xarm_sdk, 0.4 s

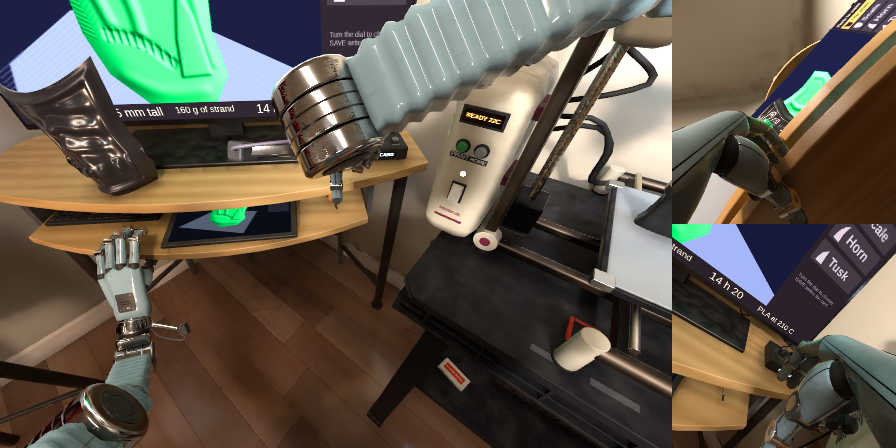R 573 -52 232, 14 -3 -99, 95 -26 14, 89, tips 16 36 127, 26 142 128, 7 142 127, -9 63 71, -21 61 63. L 662 407 -5, 97 13 -18, -18 -1 -98, 66, tips 16 -46 128, 25 -129 128, 6 -128 128, -11 -129 123, -28 -131 107. Head -5 42. Camera 184 -7 474, 74 -6 -67, -9 -100 0
right.set_servo_cartesian([572.9, -52.0, 232.4, 171.9, -0.2, 74.6])
right.set_gripper_position(702)
right.move_thumb(15.8, 36.3, 126.8)
right.move_index(25.7, 142.0, 127.5)
right.move_middle(6.8, 142.1, 127.3)
right.move_ring(-9.4, 63.1, 71.4)
right.move_little(-20.7, 60.6, 62.8)
left.set_servo_cartesian([662.2, 407.4, -4.8, -100.4, 0.7, -82.2])
left.set_gripper_position(519)
left.move_thumb(16.3, -46.4, 127.9)
left.move_index(25.2, -129.3, 127.9)
left.move_middle(5.9, -128.4, 127.6)
left.move_ring(-11.1, -129.3, 122.5)
left.move_little(-27.7, -131.3, 106.9)
head.move(-5.0, 42.1)

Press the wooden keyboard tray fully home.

right.set_servo_cartesian([579.3, -51.1, 229.2, 172.1, -0.1, 74.6])
right.set_gripper_position(703)
right.move_thumb(15.9, 35.7, 126.5)
right.move_index(25.6, 141.7, 127.5)
right.move_middle(6.7, 141.7, 127.1)
right.move_ring(-9.5, 63.1, 71.2)
right.move_little(-20.3, 60.7, 63.0)
left.set_servo_cartesian([667.3, 409.2, -12.1, -102.0, 0.5, -81.7])
left.set_gripper_position(556)
left.move_thumb(16.2, -44.7, 127.7)
left.move_index(25.1, -132.2, 127.6)
left.move_middle(6.3, -131.6, 127.5)
left.move_ring(-11.1, -132.7, 122.3)
left.move_little(-28.0, -135.5, 106.3)
